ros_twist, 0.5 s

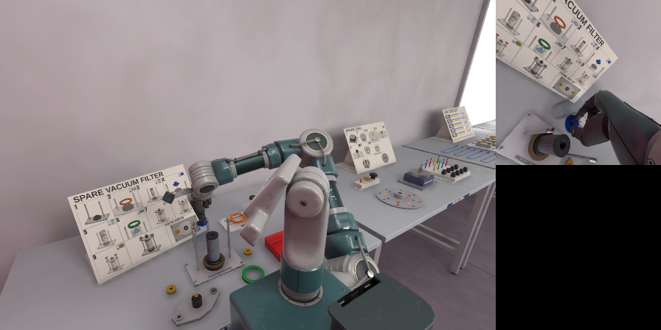R 496 29 182, -1 -17 -99, 100 0 -1, 2, tips 15 35 124, 16 61 126, 6 44 68, -9 40 59, -21 40 54. Base. Camera -204 253 657, 80 -47 -37, -51 -86 -2

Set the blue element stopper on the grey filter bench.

twist: {linear: {x: 0.061, y: 0.138, z: -0.115}, angular: {x: 0.00, y: 0.00, z: 0.00}}
gripper: {position: 0.000}
thumb: {thumb_x: 0.000, thumb_y: 0.000, thumb_z: 0.000}
index: {index_x: 0.000, index_y: 0.000, index_z: 0.000}
middle: {middle_x: 0.000, middle_y: 0.002, middle_z: -0.009}
ring: {ring_x: -0.002, ring_y: 0.002, ring_z: -0.004}
little: {little_x: -0.001, little_y: 0.002, little_z: -0.004}
cmd_vel: {linear: {x: 0.000, y: 0.000}, angular: {z: 0.000}}
